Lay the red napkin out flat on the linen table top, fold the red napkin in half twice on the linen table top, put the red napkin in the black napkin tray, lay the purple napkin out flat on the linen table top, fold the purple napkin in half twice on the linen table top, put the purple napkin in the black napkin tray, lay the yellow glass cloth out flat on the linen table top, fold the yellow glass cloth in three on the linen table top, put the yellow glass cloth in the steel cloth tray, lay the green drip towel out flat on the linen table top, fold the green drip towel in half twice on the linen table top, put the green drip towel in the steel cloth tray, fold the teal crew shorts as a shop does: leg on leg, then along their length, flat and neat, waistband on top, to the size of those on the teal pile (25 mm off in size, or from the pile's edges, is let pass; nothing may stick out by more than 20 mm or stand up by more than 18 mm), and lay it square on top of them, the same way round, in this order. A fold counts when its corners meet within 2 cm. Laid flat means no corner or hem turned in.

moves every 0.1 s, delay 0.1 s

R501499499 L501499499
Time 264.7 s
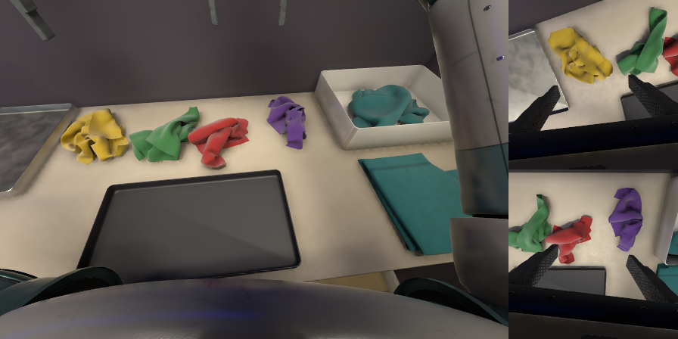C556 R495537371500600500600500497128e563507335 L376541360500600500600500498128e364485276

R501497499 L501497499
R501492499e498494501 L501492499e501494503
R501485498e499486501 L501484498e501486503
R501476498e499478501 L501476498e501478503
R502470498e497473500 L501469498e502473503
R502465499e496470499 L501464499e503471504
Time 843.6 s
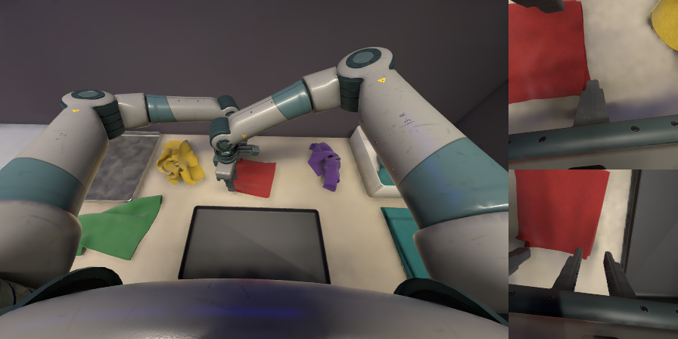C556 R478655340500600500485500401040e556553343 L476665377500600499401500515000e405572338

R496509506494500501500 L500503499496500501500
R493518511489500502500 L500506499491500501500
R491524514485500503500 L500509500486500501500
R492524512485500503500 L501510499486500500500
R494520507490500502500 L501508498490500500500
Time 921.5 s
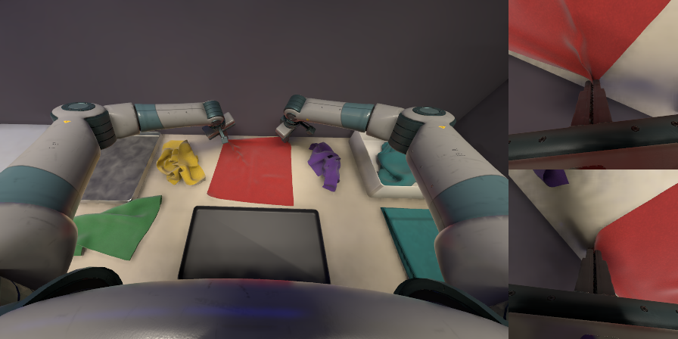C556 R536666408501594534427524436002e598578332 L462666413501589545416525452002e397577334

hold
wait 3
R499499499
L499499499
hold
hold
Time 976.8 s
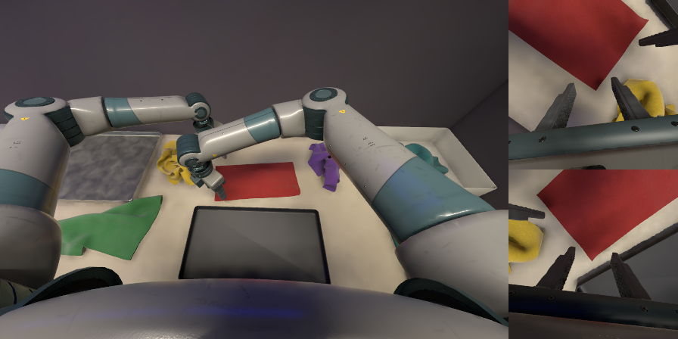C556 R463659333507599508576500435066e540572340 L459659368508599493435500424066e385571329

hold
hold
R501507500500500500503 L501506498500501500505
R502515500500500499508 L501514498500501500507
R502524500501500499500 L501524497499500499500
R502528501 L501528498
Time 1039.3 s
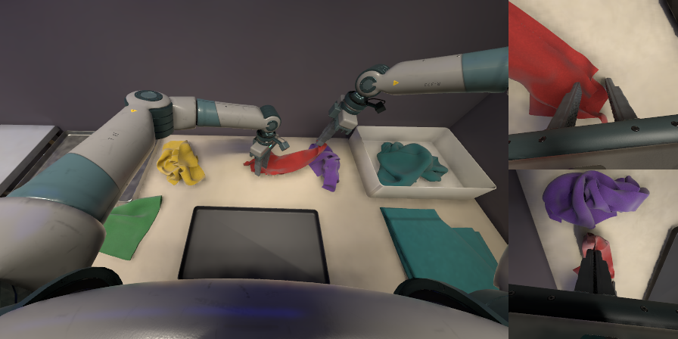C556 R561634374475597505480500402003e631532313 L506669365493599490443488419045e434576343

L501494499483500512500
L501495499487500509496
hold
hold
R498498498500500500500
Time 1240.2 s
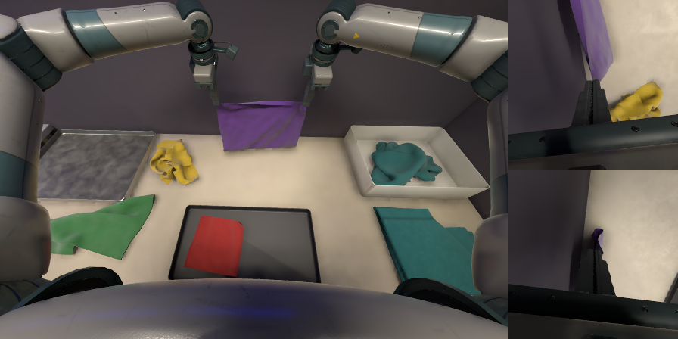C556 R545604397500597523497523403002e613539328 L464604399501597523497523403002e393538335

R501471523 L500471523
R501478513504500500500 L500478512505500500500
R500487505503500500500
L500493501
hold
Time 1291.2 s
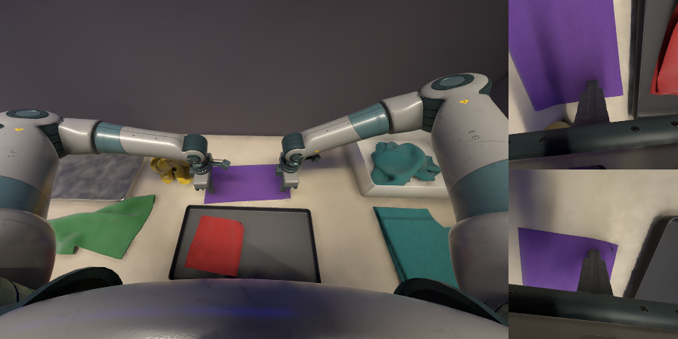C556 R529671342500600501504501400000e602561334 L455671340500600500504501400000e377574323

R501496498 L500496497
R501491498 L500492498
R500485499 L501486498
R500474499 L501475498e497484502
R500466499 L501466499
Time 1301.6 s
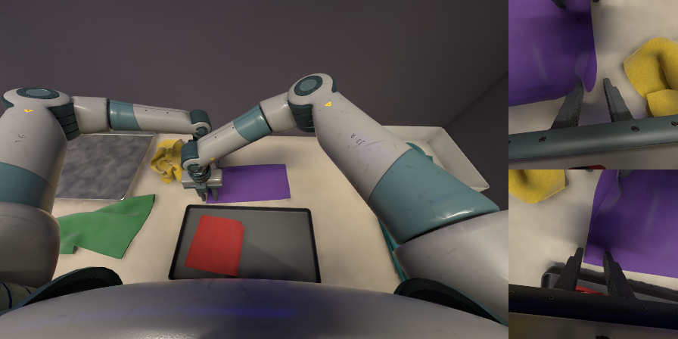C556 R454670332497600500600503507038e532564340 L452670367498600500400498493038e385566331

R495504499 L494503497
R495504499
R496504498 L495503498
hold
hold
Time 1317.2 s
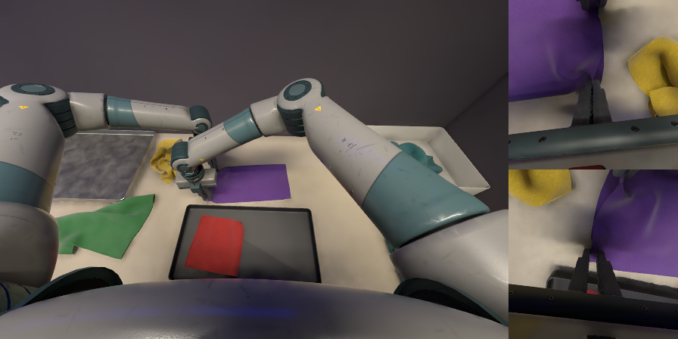C556 R453670332504600501600496507014e527566337 L455666366500600500400500493002e386564331

R506502499
R506502500500500500494
R506502500500500500494
R506502500500500500495
R505502500
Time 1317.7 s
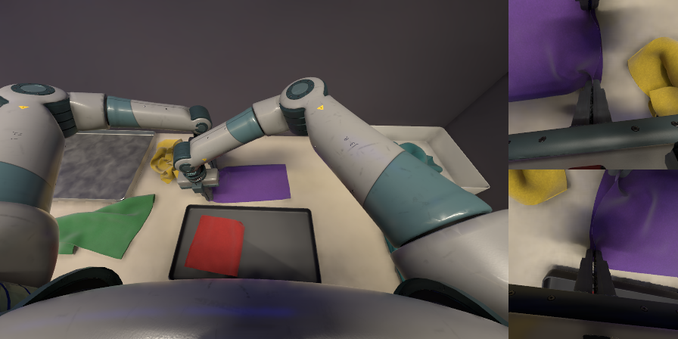C556 R454670332504600501600496507003e528566338 L455666366500600500400500493002e386564331

hold
hold
hold
hold
R502502499500500499507
hold
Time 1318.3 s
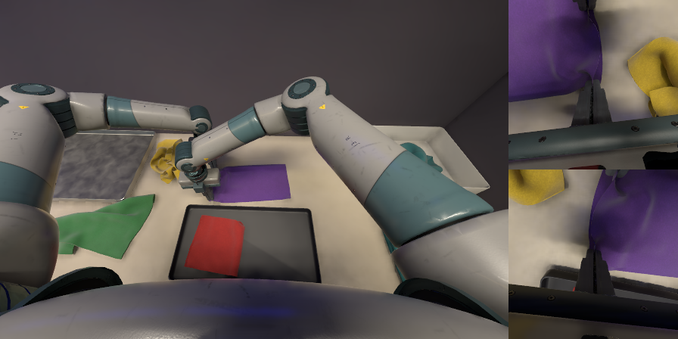C556 R455670332504600501600496507002e529566338 L455666366500600500400500493002e386564331

R501502498500500499510
R499502498
R498503499500500500505
R497503499
R497503498500500500505
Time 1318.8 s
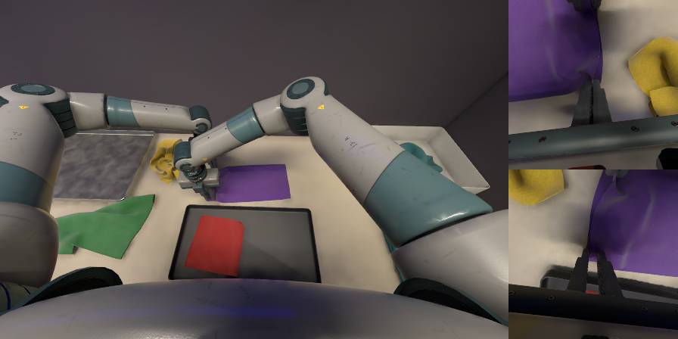C556 R455670332505600501600495507016e528566338 L455666366500600500400500493002e385564331

R497502498
R497503499
R498503499
R499503498
hold
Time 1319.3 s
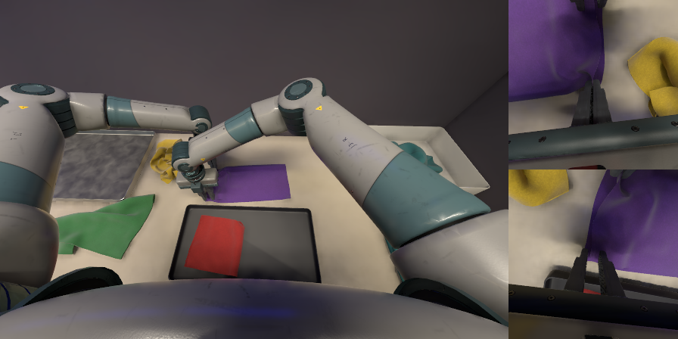C556 R453670332505600501600495507020e527566338 L455666366500600500400500493002e385564331

hold
hold
R500501498500500500506
R499499498
R499496498
R500493499500500500515
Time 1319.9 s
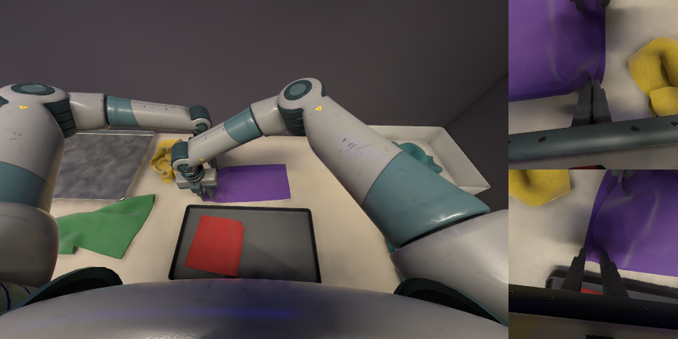C556 R453670332504600501600496507026e527566337 L455666366500600500400500493002e386564331

R501489499
R503487499500500500509
R503488499
R503490499
R502493499
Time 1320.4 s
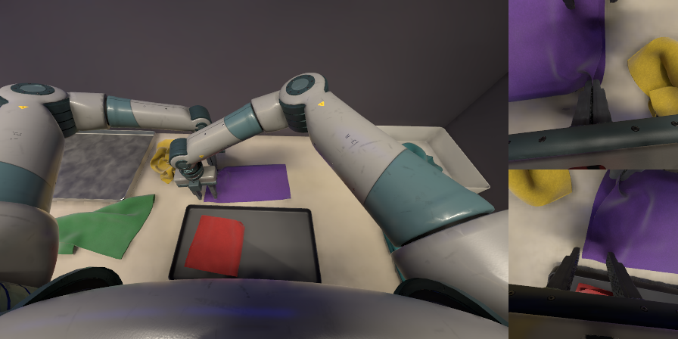C556 R453666332505600501600495507050e527563338 L455666366500600500400500493002e386564331

hold
hold
hold
hold
R501501499500500501505
R501503499500500501512
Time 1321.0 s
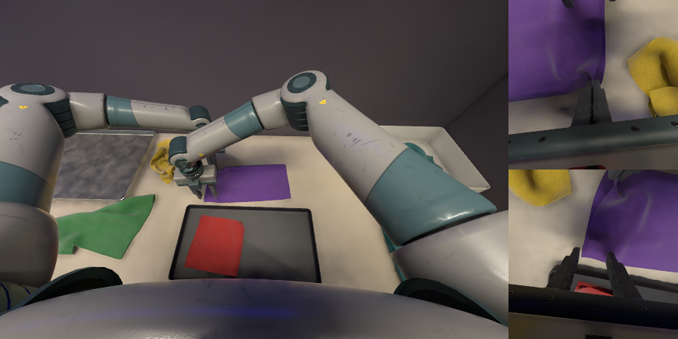C556 R453665332505600501600495507051e528562338 L455666366500600500400500493002e386564331

R501506499500500502500
R500507499500500502500
R500507499500500502500
R500506499500500501496
R499506499
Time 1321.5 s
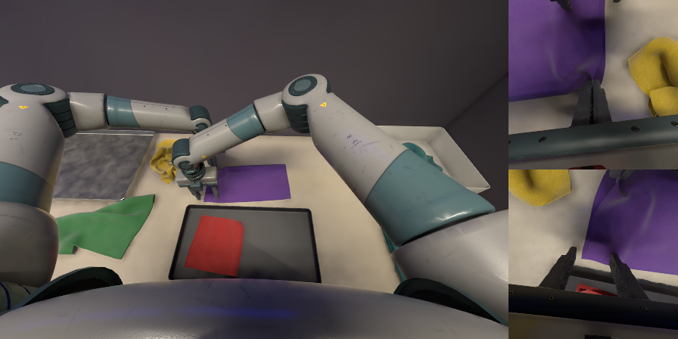C556 R453667332502600501600498507062e529564338 L455666366500600500400500493002e386564331

R499505499500500500493
R498504499
R498503499
R499503499
R500503499
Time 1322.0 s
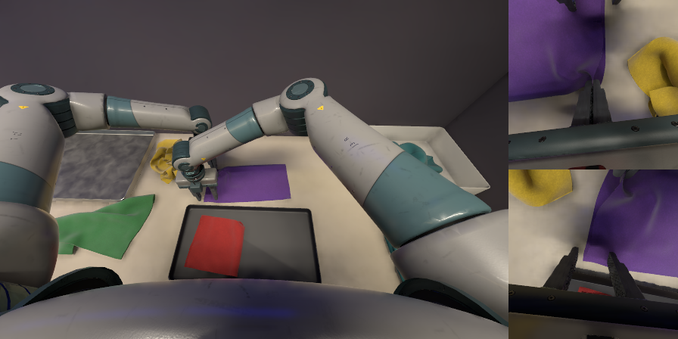C556 R452670332502600500600498507055e528566337 L455666366500600500400500493002e386564331

R500503499
R501503499500500500503
hold
R500503499500500501497
hold
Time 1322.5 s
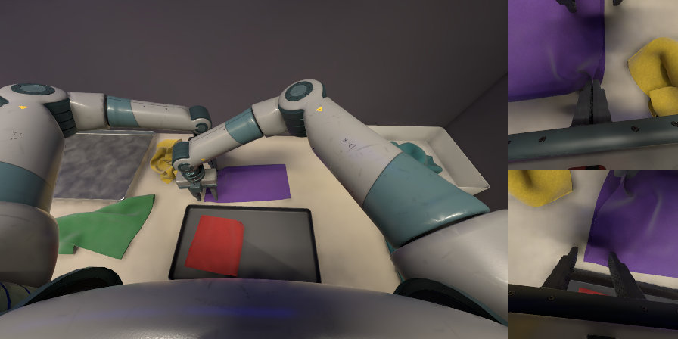C556 R452670332503600500600497507057e527567338 L455666366500600500400500493002e385564331

hold
hold
hold
R501502498500500501494
R502502498500500501489
R503502499
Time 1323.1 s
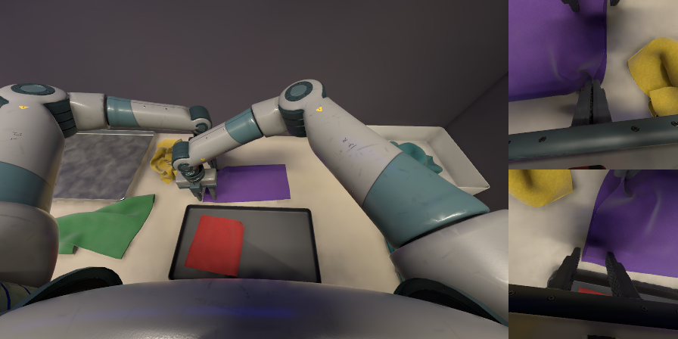C556 R452670332503600500600497507043e527567338 L455666366500600500400500493002e386564331

R504503499500500501491
R505502499
R505502499500500500496
R506502499500500500500
R506502499500500500494
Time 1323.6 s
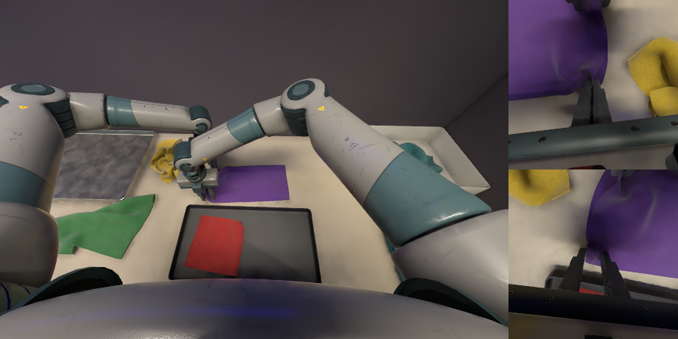C556 R453670332502600500600498507029e528566338 L455666366500600500400500493002e386564331

R506502499
R505502499500500501495
R506502500
R506503500500500500494
R507502500500500500500
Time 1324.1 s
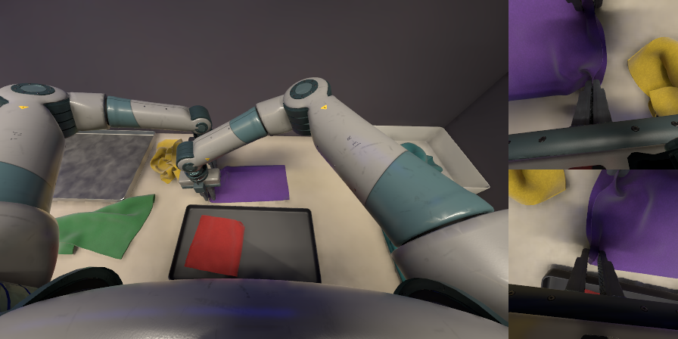C556 R455670332502600500600498507015e530566338 L455666366500600500400500493002e386564331

R507502499500500500493
R507502499500500500493e503499501
R507503499500500500494
R507502500500500500494
R507502500500500500494
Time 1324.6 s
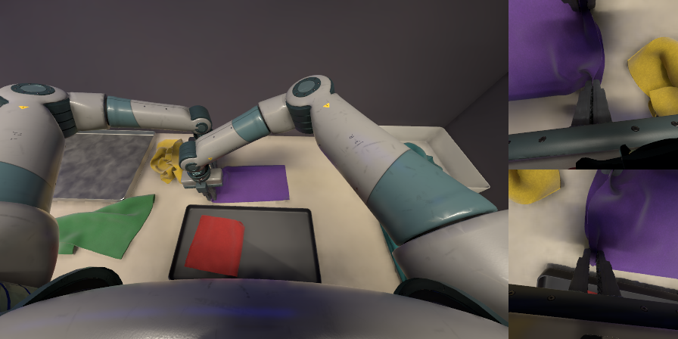C556 R457670332502600500600498507013e531565339 L455666366500600500400500493002e386564331

hold
hold
R503502499
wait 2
R502500499
R502498499 L501498499
R501495499500500501500
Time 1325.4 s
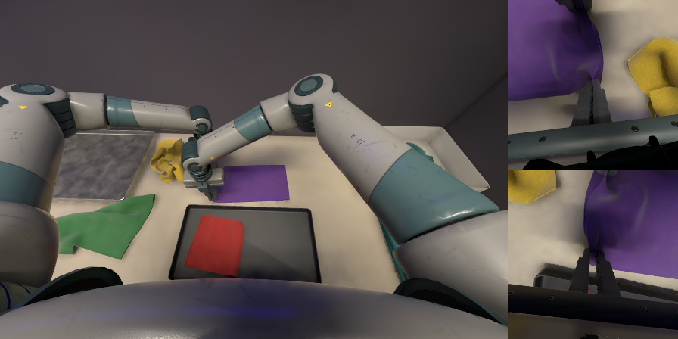C556 R458670333502600500600498507013e533565339 L455666366500600500400500493002e386564331

R500491499500500502500 L501497499
R500487499 L502495499
R501485499 L503493499
R503483498 L504490499
R504481498 L505487499
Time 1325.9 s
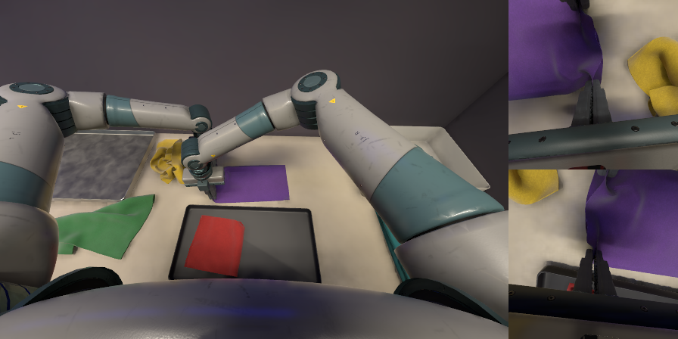C556 R458667332500600500600500507005e534562340 L455665366500600500400500493002e386564331

R505482498 L506487500
R505486498 L505488500
R504491498
R502495499
L501498499
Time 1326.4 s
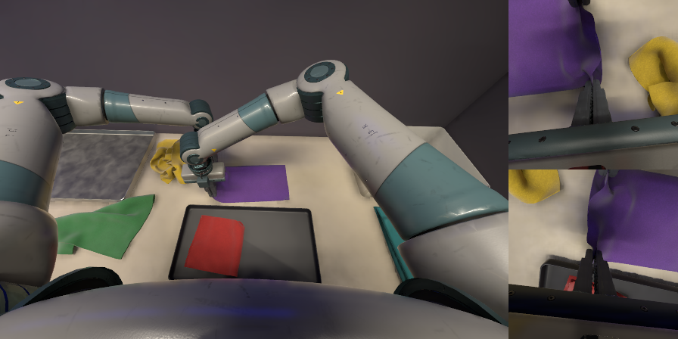C556 R459661332500600500600500507005e536558341 L457661366500600500400500493002e386561331

hold
hold
hold
R506494499500500501500 L505494499500499501500
R512488500500499503500 L510489499500499502500
R521480500500498505500 L519481500500498504500
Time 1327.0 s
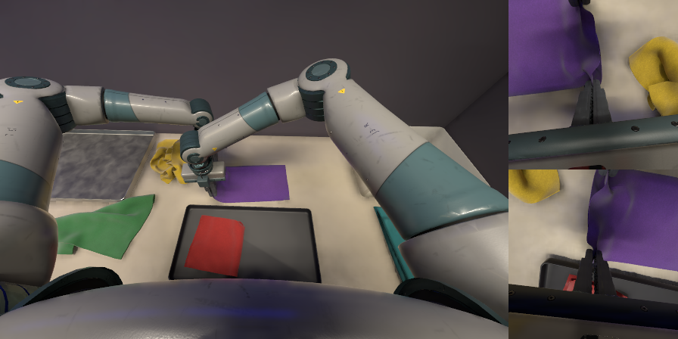C556 R460659332500600500600500507005e537558341 L458660366500600500400500492002e387561332

R528475500500498506500 L526475500499498506500
R532472500499499507500 L532471500499499508500
R533472500499500508500 L534471500499500509500e543481520
R535475500499500508500 L536474500499500509500
R536478499499500509500 L537477500499500509500
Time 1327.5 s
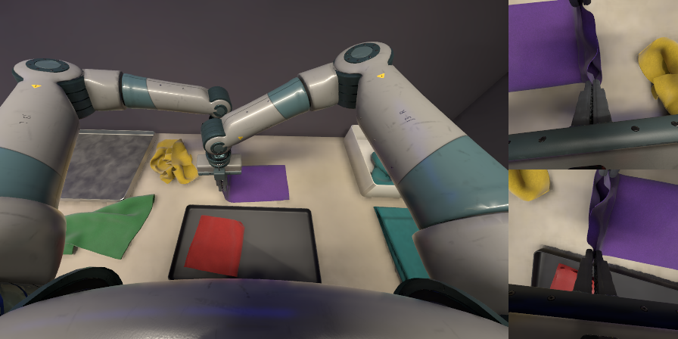C556 R471649332490600500599510509005e553551343 L468650367491600499401491491002e398556338

R538482499499501509500e561492496 L539481500499501510500
R539484500499501510500 L541484500500501510500
R541488501499501510500 L542488500500501511500
R542491501499501511500 L543491500500501511500e566496510
R542499500499501510500 L543498500500501511500
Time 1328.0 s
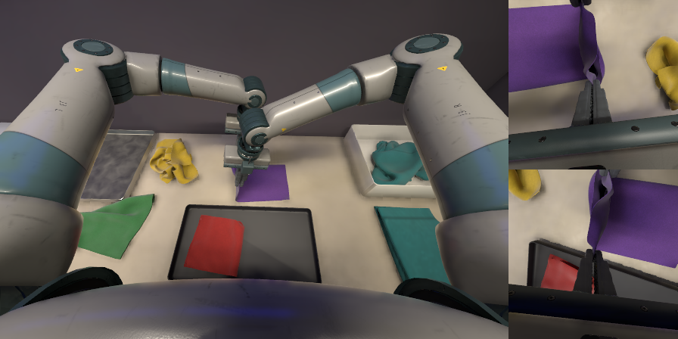C556 R487642333477597499597523508005e579547342 L484642367477597498403477492002e420550345

R540505500499501510500 L541504500500501510500
R533510499499501508500 L534509499500501508500
R525510499499500506500 L526509500500501506500
R514507499 L515507499
R506503499
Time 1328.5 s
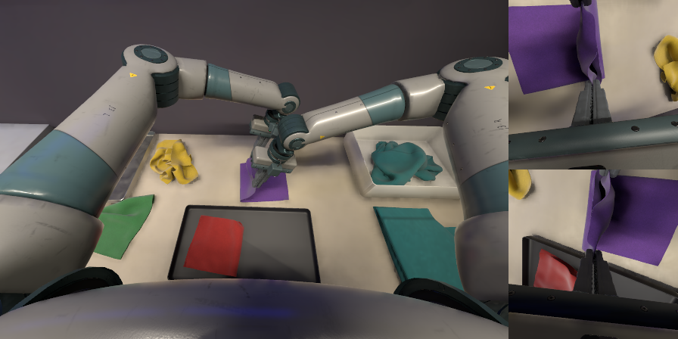C556 R500645334465594498593535506005e602553334 L499646368465593497407465493002e444553346

hold
hold
hold
hold
hold
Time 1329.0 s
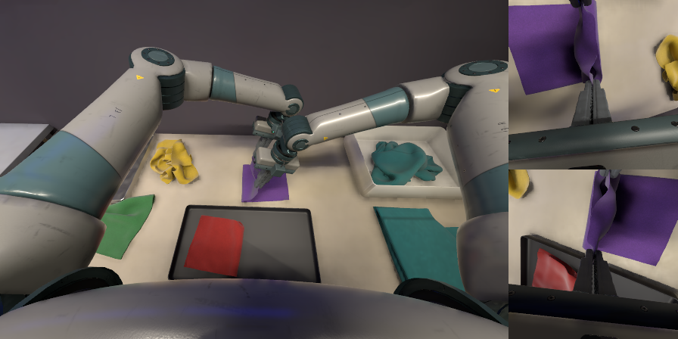C556 R502646334464593498593536507005e605554333 L500646368464593498407464494002e447555346

hold
R498499499 L497499500
hold
hold
R498500498
hold
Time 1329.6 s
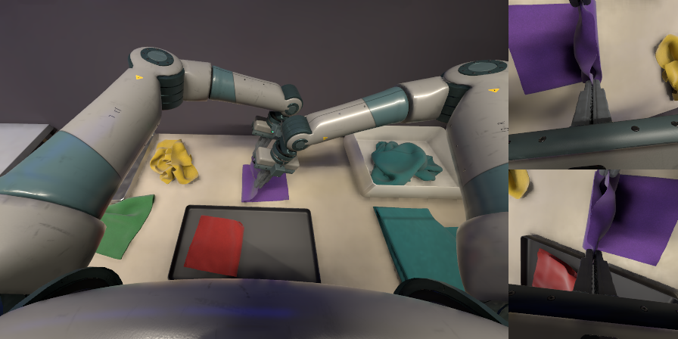C556 R501646334465593498593536507005e605554333 L499646368464593498407464494002e447555346

hold
R499499499
R502500499500501501500 L502500498
R508503499500501502500 L508503498500501502500
R516508499500501504500 L517507498500501503500
R524512499500501505500 L525512498500502505500
